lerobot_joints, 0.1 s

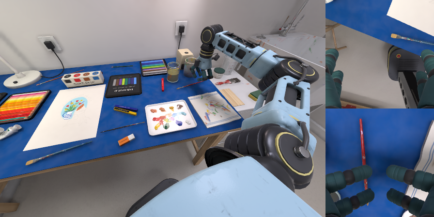R joints 111 81 -102 84 92 -99 -168, 441 -515 51, -1 0 -100, -99 16 1, 15, tips 19 -16 108, 19 15 108, -19 17 108, -19 -15 108. L joints 120 57 -91 86 106 -115 123, 465 327 204, 0 0 -100, 0 -100 0, 112, tips 19 66 131, 19 -66 131, -19 -66 131, -19 66 131. Torso joints 456. Base. Head -34 49. Camera 117 -45 413, 54 -37 -75, -56 -83 0
{"right_j1.pos": 110.6, "right_j2.pos": 80.7, "right_j3.pos": -101.5, "right_j4.pos": 83.9, "right_j5.pos": 92.4, "right_j6.pos": -99.4, "right_j7.pos": -167.7, "right_grip.pos": 14, "right_thumb_x.pos": 18.6, "right_thumb_y.pos": -16.3, "right_thumb_z.pos": 108.1, "right_index_x.pos": 18.6, "right_index_y.pos": 15.3, "right_index_z.pos": 107.7, "right_middle_x.pos": -18.6, "right_middle_y.pos": 16.9, "right_middle_z.pos": 107.9, "right_ring_x.pos": -18.6, "right_ring_y.pos": -15.0, "right_ring_z.pos": 107.9, "left_j1.pos": 119.8, "left_j2.pos": 57.2, "left_j3.pos": -90.6, "left_j4.pos": 86.4, "left_j5.pos": 105.6, "left_j6.pos": -115.2, "left_j7.pos": 122.6, "left_grip.pos": 100, "left_thumb_x.pos": 18.6, "left_thumb_y.pos": 66.0, "left_thumb_z.pos": 131.1, "left_index_x.pos": 18.6, "left_index_y.pos": -66.1, "left_index_z.pos": 131.0, "left_middle_x.pos": -18.6, "left_middle_y.pos": -66.1, "left_middle_z.pos": 131.0, "left_ring_x.pos": -18.6, "left_ring_y.pos": 66.1, "left_ring_z.pos": 131.1, "t1.pos": 455.7, "forward.pos": 0.0, "left.pos": 0.0, "turn_left.pos": 0.0, "pan.pos": -34.3, "tilt.pos": 48.8}

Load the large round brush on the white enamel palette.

{"right_j1.pos": 110.4, "right_j2.pos": 80.2, "right_j3.pos": -101.6, "right_j4.pos": 83.3, "right_j5.pos": 92.4, "right_j6.pos": -99.1, "right_j7.pos": -167.8, "right_grip.pos": 16, "right_thumb_x.pos": 18.6, "right_thumb_y.pos": -17.2, "right_thumb_z.pos": 109.3, "right_index_x.pos": 18.6, "right_index_y.pos": 16.7, "right_index_z.pos": 109.0, "right_middle_x.pos": -18.6, "right_middle_y.pos": 16.9, "right_middle_z.pos": 109.2, "right_ring_x.pos": -18.6, "right_ring_y.pos": -17.0, "right_ring_z.pos": 109.1, "left_j1.pos": 119.8, "left_j2.pos": 57.2, "left_j3.pos": -90.6, "left_j4.pos": 86.4, "left_j5.pos": 105.6, "left_j6.pos": -115.2, "left_j7.pos": 122.6, "left_grip.pos": 100, "left_thumb_x.pos": 18.6, "left_thumb_y.pos": 66.1, "left_thumb_z.pos": 131.1, "left_index_x.pos": 18.6, "left_index_y.pos": -66.1, "left_index_z.pos": 131.0, "left_middle_x.pos": -18.6, "left_middle_y.pos": -66.1, "left_middle_z.pos": 131.0, "left_ring_x.pos": -18.6, "left_ring_y.pos": 66.1, "left_ring_z.pos": 131.1, "t1.pos": 455.7, "forward.pos": 0.0, "left.pos": 0.0, "turn_left.pos": 0.0, "pan.pos": -34.3, "tilt.pos": 48.8}
